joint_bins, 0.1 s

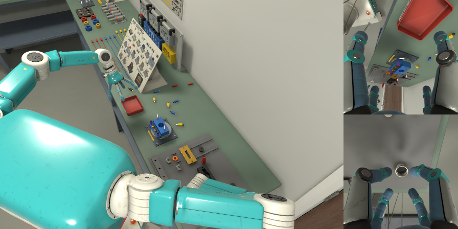R joints 51 95 -104 140 47 -50 -114, 194 -395 60, 0 0 -100, -100 -9 0, 44, tips 0 -28 123, 29 0 123, 0 29 123, -29 0 123. L joints 80 37 -87 57 -57 65 61, 567 137 167, -8 -44 -90, 81 49 -32, 126, tips 0 73 123, 73 0 123, 0 -73 123, -73 0 123. Torso joints 580. Base. Camera -145 -409 1057, 59 22 -77, 39 -92 3

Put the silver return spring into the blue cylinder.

123 122 128 121 122 131 131 89 128 128 128 128 128 128 128 128 128 128 128 128 128 128 128 128 128 128 128 255 128 128 128 128 128 128 128 128 128 128 128 128 128 128 128 128
